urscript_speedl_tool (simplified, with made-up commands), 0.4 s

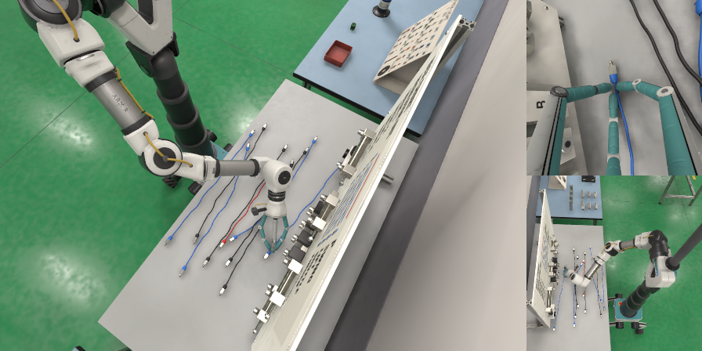R 53 1025 152, -3 70 -71, 4 71 70, 9, tips 0 -11 200, 10 4 199, -10 4 199. Base. Camera 1038, 2 92 39, 100 -2 0

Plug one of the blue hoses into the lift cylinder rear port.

speedl(in_tool([0.000, 0.002, 0.001, 0.00, 0.00, 0.00]), a=5)
rq_move(236)
set_thumb([0.000, 0.041, -0.016])
set_index([-0.050, -0.028, -0.023])
set_middle([0.048, -0.028, -0.023])
set_base([0.000, 0.000, 0.000])
